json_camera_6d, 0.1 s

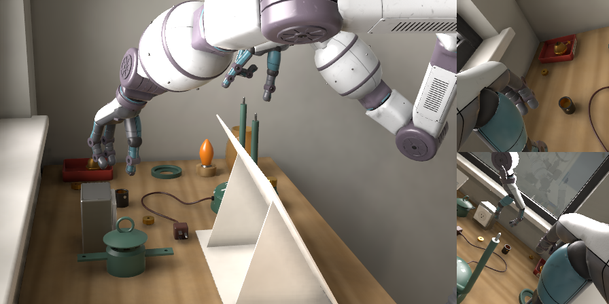R 49 -165 1646, -33 93 14, -83 -22 -52, 74, tips 21 -6 153, 22 122 155, 8 54 93. L -242 24 1413, -2 95 30, 77 21 -61, 56, tips 21 -20 153, 34 -96 155, 9 -96 154. Base. Camera 598, 3 -95 -30
{"right": {"position": [0.049, -0.165, 1.646], "rotation": [0.453, 0.288, -0.844, -0.827, -0.217, -0.518], "gripper": 0.074, "thumb": [0.021, -0.006, 0.153], "index": [0.022, 0.122, 0.155], "middle": [0.008, 0.054, 0.093]}, "left": {"position": [-0.242, 0.024, 1.413], "rotation": [0.640, -0.221, 0.736, 0.769, 0.208, -0.605], "gripper": 0.056, "thumb": [0.021, -0.020, 0.153], "index": [0.034, -0.096, 0.155], "middle": [0.009, -0.096, 0.154]}, "base": [0.000, 0.000, 0.000]}

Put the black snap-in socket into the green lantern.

{"right": {"position": [0.050, -0.164, 1.646], "rotation": [0.449, 0.282, -0.848, -0.830, -0.220, -0.513], "gripper": 0.074, "thumb": [0.022, -0.006, 0.153], "index": [0.022, 0.122, 0.155], "middle": [0.008, 0.054, 0.092]}, "left": {"position": [-0.249, 0.027, 1.467], "rotation": [0.704, -0.196, 0.683, 0.710, 0.235, -0.664], "gripper": 0.056, "thumb": [0.021, -0.019, 0.153], "index": [0.034, -0.096, 0.154], "middle": [0.009, -0.096, 0.154]}, "base": [0.000, 0.000, 0.000]}
